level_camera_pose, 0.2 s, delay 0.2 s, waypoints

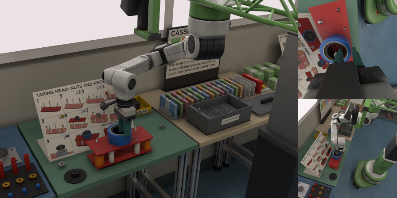R -73 784 1236, 0 100 0, 54 0 -84, 30. Base. Camera 931, 2 46 89, 100 -4 0
R482696559500600500554500416030 B500500500

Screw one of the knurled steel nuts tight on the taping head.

R482687559500600500555500417040
